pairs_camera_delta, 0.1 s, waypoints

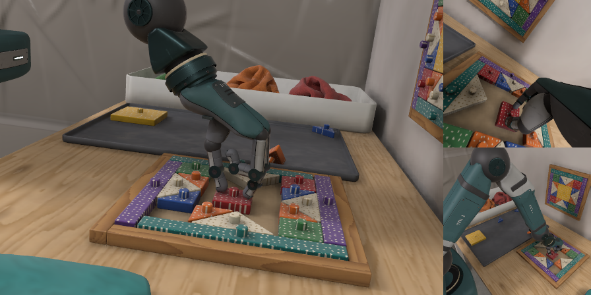R 18 49 580, -5 94 32, 90 18 -39, 11, tips 16 28 124, 15 65 126, 7 44 74. Base. Camera 1033, 9 -96 -28

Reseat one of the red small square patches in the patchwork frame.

position x=+0 y=+2 z=+1 rotation rx=-0.1 ry=-0.4 rz=-0.2 grip=-7 thumb thumb_x=+0 thumb_y=+5 thumb_z=+0 index index_x=+1 index_y=-6 index_z=+0 middle middle_x=+0 middle_y=+0 middle_z=+0 | base forward=+0 left=+0 turn_left=+0.0
